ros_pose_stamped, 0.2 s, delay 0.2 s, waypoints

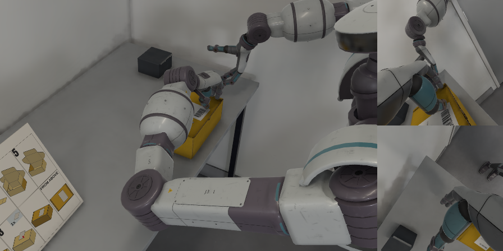R 653 -563 949, 89 5 -45, -45 0 -89, 119, tips 21 -14 152, 30 128 154, 6 130 155. L 589 -363 925, 1 -32 -95, 19 93 -32, 35, tips 22 -31 153, 30 -86 155, 6 -86 155. Base. Camera 156 753 1810, 32 -69 -65, -89 -45 4
right_pose: {position: {x: 0.6535, y: -0.5626, z: 0.9487}, orientation: {x: -0.610, y: 0.594, z: -0.355, w: 0.386}}
right_gripper: {position: 0.1190}
right_thumb: {thumb_x: 0.0210, thumb_y: -0.0137, thumb_z: 0.1518}
right_index: {index_x: 0.0301, index_y: 0.1276, index_z: 0.1543}
right_middle: {middle_x: 0.0059, middle_y: 0.1299, middle_z: 0.1548}
left_pose: {position: {x: 0.5889, y: -0.3634, z: 0.9250}, orientation: {x: 0.092, y: 0.982, z: -0.163, w: 0.019}}
left_gripper: {position: 0.0346}
left_thumb: {thumb_x: 0.0219, thumb_y: -0.0306, thumb_z: 0.1531}
left_index: {index_x: 0.0296, index_y: -0.0855, index_z: 0.1548}
left_middle: {middle_x: 0.0058, middle_y: -0.0857, middle_z: 0.1547}
base: {forward: 0.0000, left: 0.0000, turn_left: 0.000}

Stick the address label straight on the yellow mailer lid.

right_pose: {position: {x: 0.6531, y: -0.5630, z: 0.9482}, orientation: {x: -0.612, y: 0.595, z: -0.354, w: 0.383}}
right_thumb: {thumb_x: 0.0210, thumb_y: -0.0139, thumb_z: 0.1525}
right_index: {index_x: 0.0301, index_y: 0.1298, index_z: 0.1540}
right_middle: {middle_x: 0.0059, middle_y: 0.1302, middle_z: 0.1548}
left_pose: {position: {x: 0.5880, y: -0.3617, z: 0.9150}, orientation: {x: 0.092, y: 0.982, z: -0.164, w: 0.019}}
left_gripper: {position: 0.0348}
left_thumb: {thumb_x: 0.0222, thumb_y: -0.0308, thumb_z: 0.1534}
left_index: {index_x: 0.0296, index_y: -0.0855, index_z: 0.1549}
left_middle: {middle_x: 0.0058, middle_y: -0.0858, middle_z: 0.1547}
base: {forward: 0.0007, left: 0.0000, turn_left: 0.000}
